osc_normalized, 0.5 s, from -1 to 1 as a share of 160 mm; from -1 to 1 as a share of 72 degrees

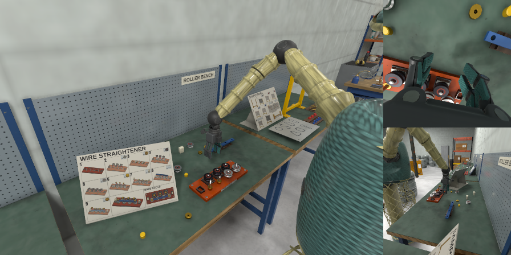R 649 -377 96, -1 0 -100, -35 -94 0, 70. Base. Camera 290 603 808, 41 -79 -46, -88 -47 2

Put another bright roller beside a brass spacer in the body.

[0.635, -0.366, -0.051, 0.000, 0.000, 0.000, -0.24, 0.000, 0.000, 0.000]
